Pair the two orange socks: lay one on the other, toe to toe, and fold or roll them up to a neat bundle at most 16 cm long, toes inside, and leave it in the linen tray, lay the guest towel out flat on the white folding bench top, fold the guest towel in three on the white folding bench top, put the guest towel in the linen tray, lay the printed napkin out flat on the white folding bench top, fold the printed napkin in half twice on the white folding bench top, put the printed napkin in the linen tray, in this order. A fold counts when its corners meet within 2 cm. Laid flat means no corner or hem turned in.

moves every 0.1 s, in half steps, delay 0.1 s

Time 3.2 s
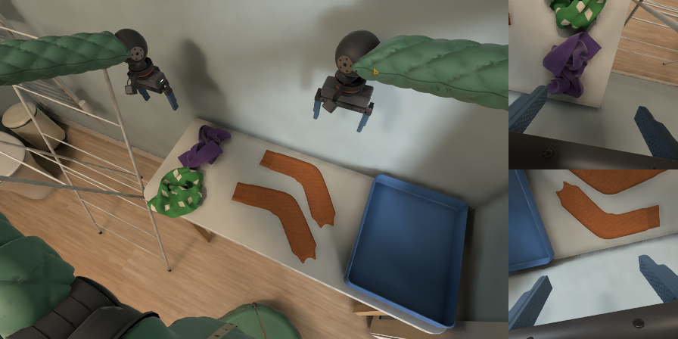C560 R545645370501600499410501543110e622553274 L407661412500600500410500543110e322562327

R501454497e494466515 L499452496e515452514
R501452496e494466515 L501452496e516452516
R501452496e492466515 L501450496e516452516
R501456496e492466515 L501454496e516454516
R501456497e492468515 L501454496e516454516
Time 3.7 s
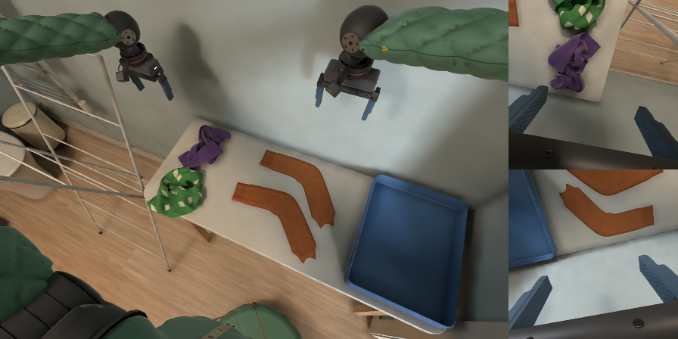C560 R545633370501600499410501543110e622541274 L407649412500600500410500543110e322550326

R501456497e492468515 L499454496e516454516
R501454497e494468515 L499454498e516452516
R501452496e494466515 L501452496e516452516
R503452495e494466515 L501450496e516450516
R503452495e492464515 L501448496e516450516
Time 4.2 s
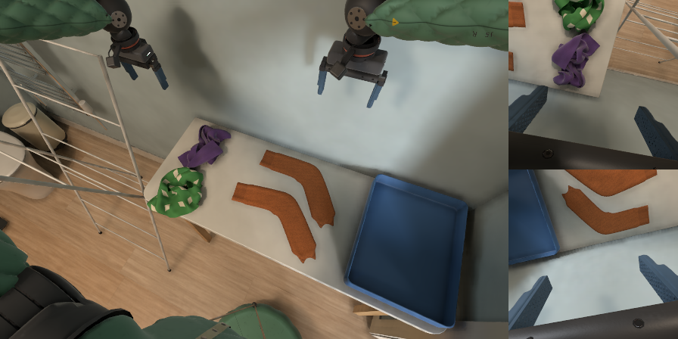C560 R545622370501600499410501543110e622529274 L407637412500600500410500543110e322539326

R501454496e492466515 L501452496e518450517
R501454497e490466516 L501454496e518452517
R501460497e493472517 L499458496e516456518
R501466497e494472519 L499464496e517456520
R501474496e493480517 L501472496e519464519
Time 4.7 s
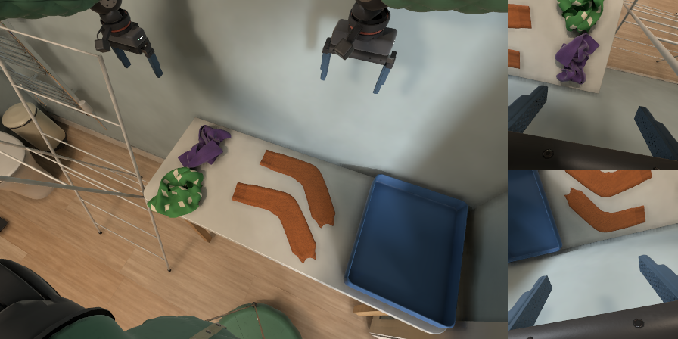C560 R545611370501600499410501543110e622518274 L407626412500600500410500543110e322527327

R501486496 L501484496
hold
hold
hold
hold
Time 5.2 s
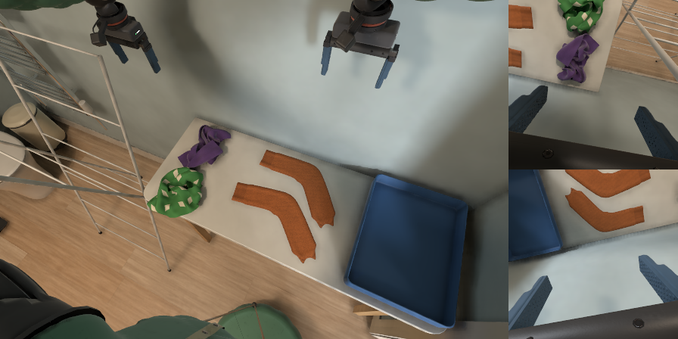C560 R545609370501600499410501543110e622517274 L407624412500600500410500543110e322525327

R501496496 L503496489
R494502496 L512504460
R487510498 L526512431
R481514500 L533516414
R481514500 L533514414
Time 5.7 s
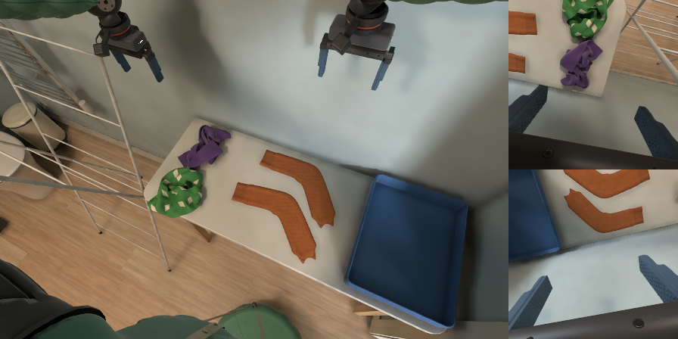C560 R542611370501600499410501543110e621517276 L412627401500600500410500543110e320527324

R483514499 L533514414
R485514501 L534512411
R485512501 L532512412
R483512499 L532512410
R481512500e480512528 L528510413
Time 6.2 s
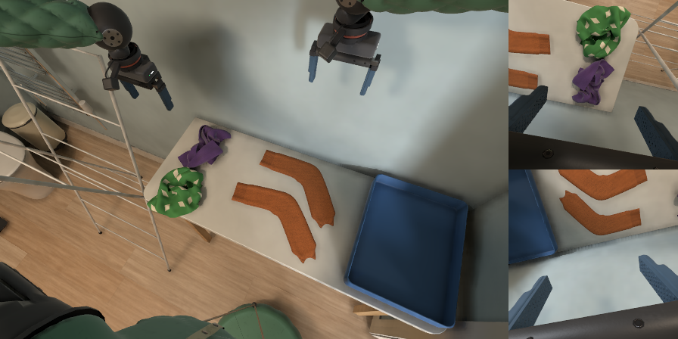C560 R538615371501600499410501543110e618519280 L420631378500600500410500543110e318527322

R482512502 L528512411500500500500
R482512502 L530514412
R484512501 L530514417
R492506501 L521506447
R499500498
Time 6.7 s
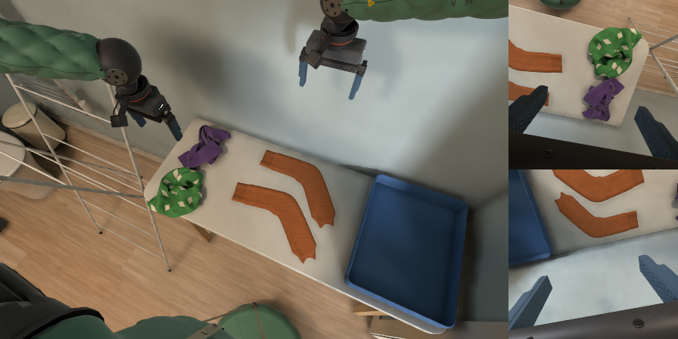C560 R533619372501600499410501543110e615521284 L427635359500600501410499543110e319525323

L502496493
hold
L499496496
hold
R500494494 L499496496
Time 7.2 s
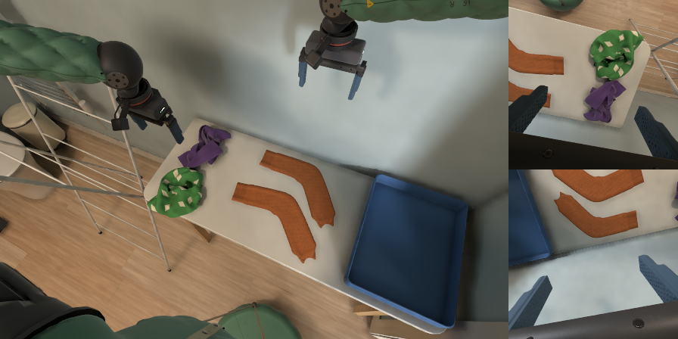C560 R533619372501600499410501543110e615521284 L427635358500600500410500543110e319525323

R502494493 L500494494
R502494493 L500492494
hold
hold
hold
B496500500
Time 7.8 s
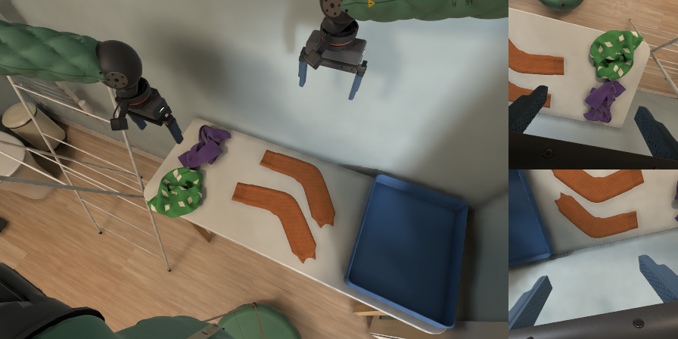C560 R533619372501600499410501543110e615520283 L427635358500600500410500543110e319525322

B484501500
B469503500
B456504499
B448505499
B445506498
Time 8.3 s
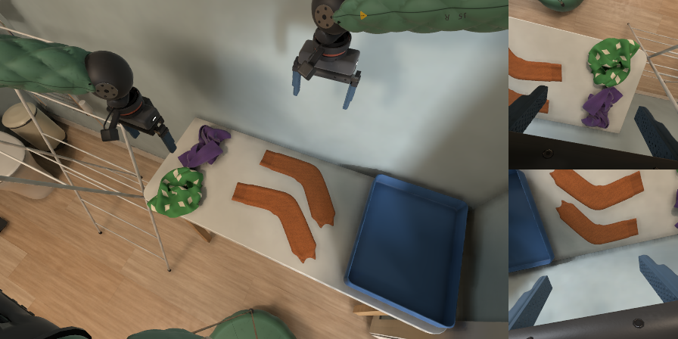C560 R526619360501600499410501543110e607519268 L420635346500600500410500543110e308527305

B452505498
B465503500
B482501501
hold
hold
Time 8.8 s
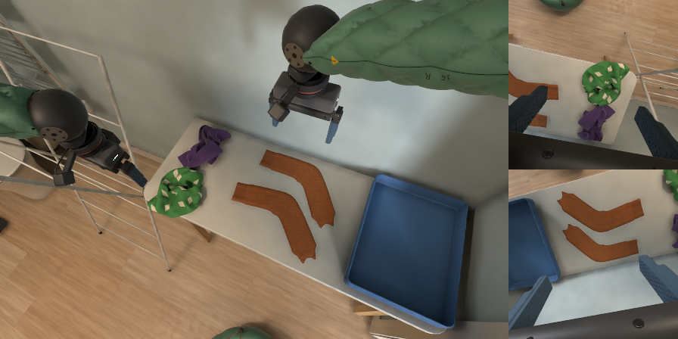C560 R516618342501600500410501543110e599522256 L410634328500600501410500543110e305524297

hold
hold
hold
hold
hold
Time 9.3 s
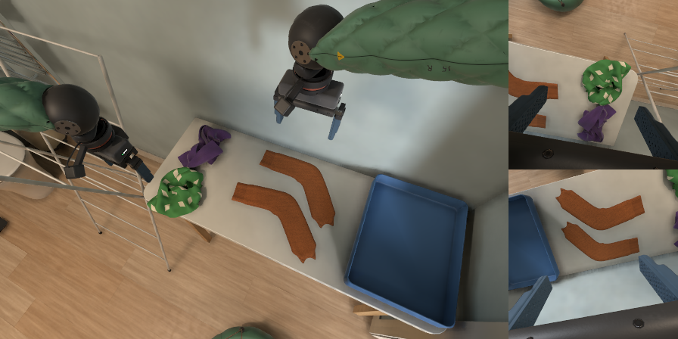C560 R517618343501600500410501543110e599519254 L411635330500600500410500543110e301526293

hold
hold
hold
R501498497
R493492492501502502500
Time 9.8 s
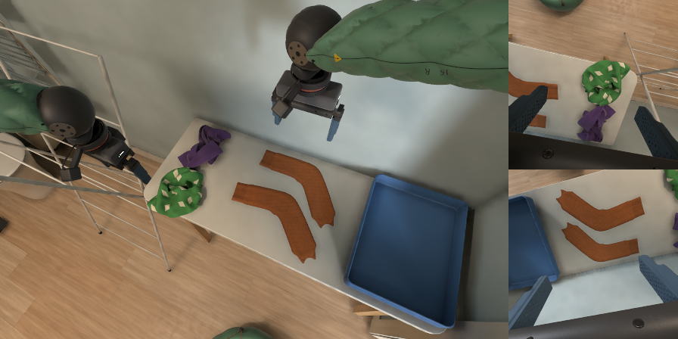C560 R518619344500600499410501543110e599521255 L412635331500600500410500543110e303525295

R484492490502506506500
R477498493503510510500
R468504500502516514500
R463508508502524518500e494528521 L502496499
R454510513502530525500
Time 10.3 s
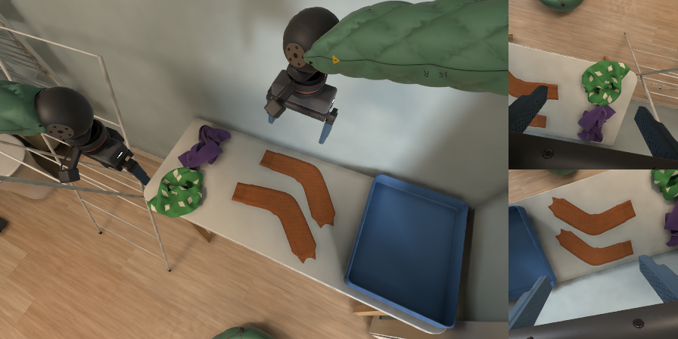C560 R511619344492600501415493552110e600523256 L411634329500600500410500543110e303525294

R443506512501534529500e497536518
R436500510500538534500
R425494510498544539500e502544518
R423490510493548542500
R421484515490552545500
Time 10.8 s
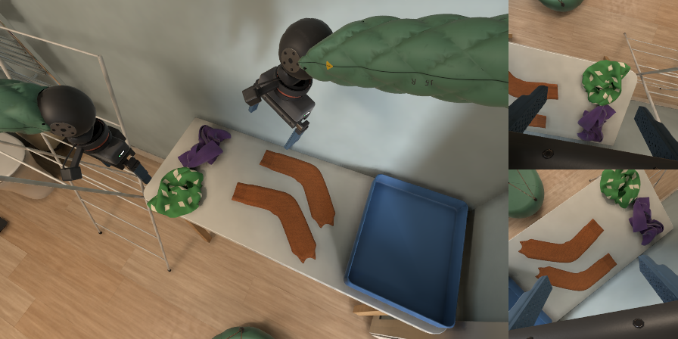C560 R494620348465593508444472578110e601531258 L411634330500600500410500543110e302525294

R423480521487554551500
R424470525482558554500
R427464528475560559500
R434458530471560560500
R442454534468560563500
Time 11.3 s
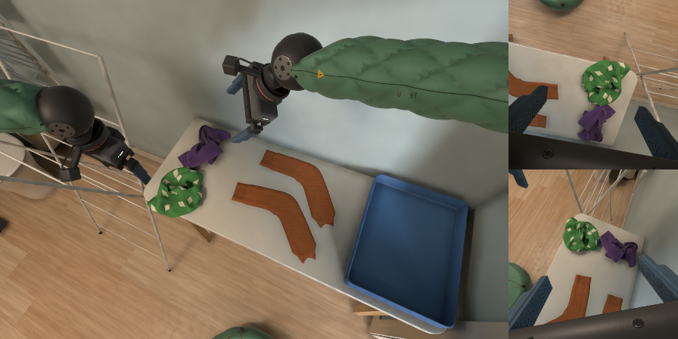C560 R474614356432571520505477597110e603543261 L411635330500600500410500543110e303525294

R450450535464558564500e504572513
R462446538463556567500
R476446542459554568500e504578511
R487446542457550569500
R499452542459546568500
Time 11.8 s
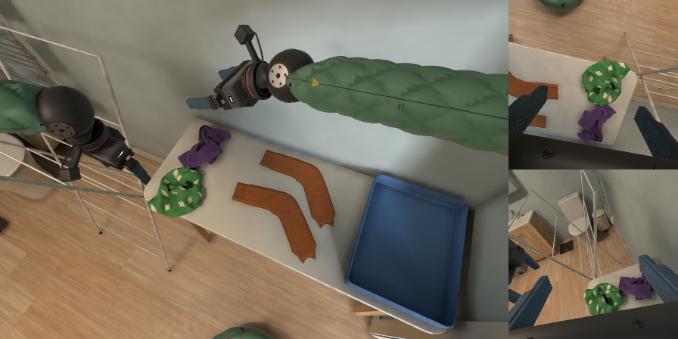C560 R463601367417536542552529580110e604555263 L411634330500600500410500543110e302526294

R507452542457544569500
R517460539460540566500
R523464537462538565500e498570507 Le511498513
R526470534467532559500
R529474531468528557500e494560506
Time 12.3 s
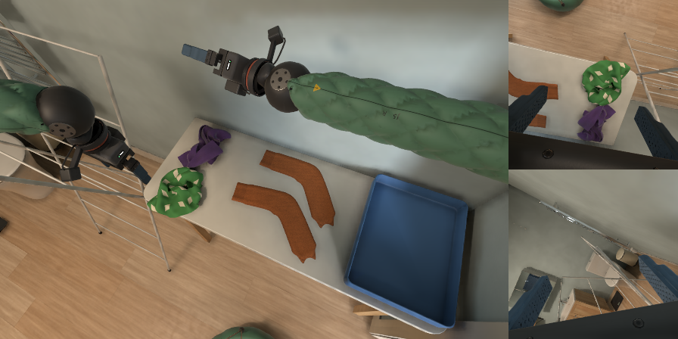C560 R467591379424507565541583539110e605568263 L411634330500600500410500543110e302526294

R531484525473526551500e492554507
R531484524478524547500e495548504
R529492518481518540500e493546504
R526488515483514533500
R522494510488512527500e493532504
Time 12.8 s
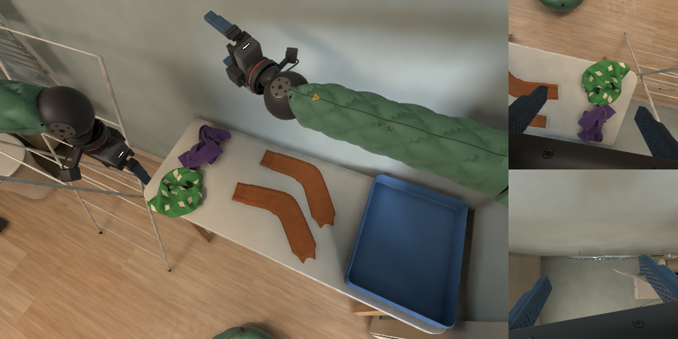C560 R474588386439494579506599513110e606577262 L411634330500600500410500543110e303525295

R516496505492510520500
R509494501496506512500
hold
hold
hold
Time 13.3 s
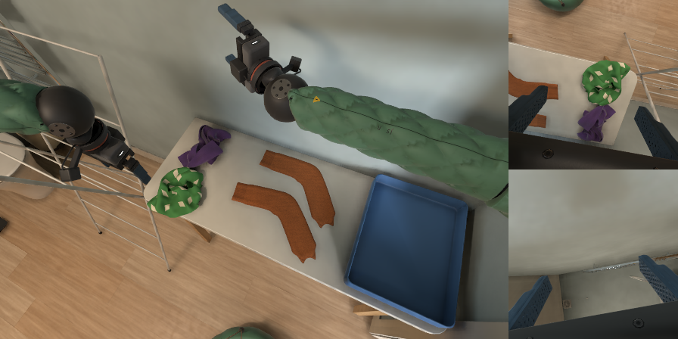C560 R477588388444491583494600507110e606579262 L411635330500600500410500543110e302525294

hold
R503498497
R506500498497502505500
R511502503493506511500
R516508505489510518500
R524514509485512526500e489538506
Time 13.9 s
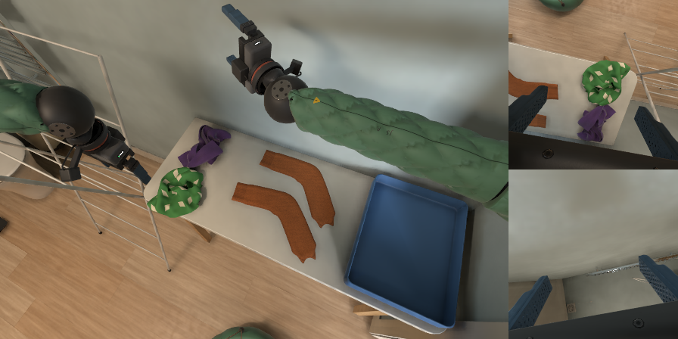C560 R479589389448491585487599502110e606582262 L411634330500600500410500543110e302525294

R532524513481516533500
R539530515479520538500e487554504
R545540517475524546500e486558502
R554548516473526551500
R563548513472530556500e485572494
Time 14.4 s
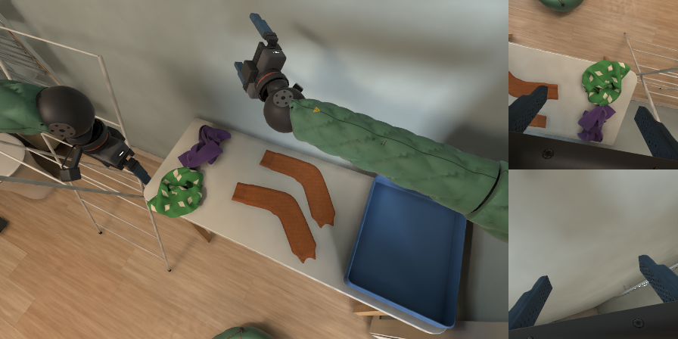C560 R490599394468495595450586488110e605595260 L411634330500600500410500543110e302526294

R571552510469534561500
R575560505469538565500e484574490
R579576497465540568500
R581588490464544569500e482580483
R582598481464548569500e481580479
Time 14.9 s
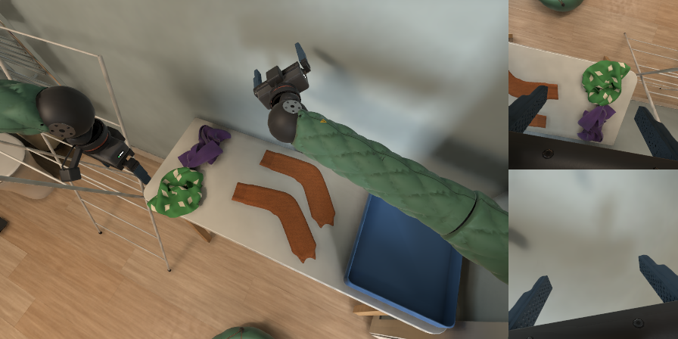C560 R509619395500516599407537494110e603615255 L411634330500600500410500543110e302526294

R580604469463550567500
R578616456461552567500e480584471
R572618443460552566500
R562614433459552562500e479574467
R554616421458554558500
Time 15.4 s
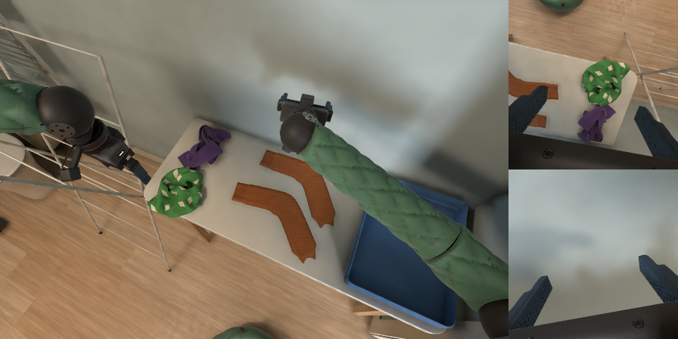C560 R528649383521557580408483536110e600636244 L411634330500600500410500543110e302526294

R543612414458552552500e476568466
R535608408459550547500
R530596404459550543500
R521588403460548538500e478554465
R515574405461542534500
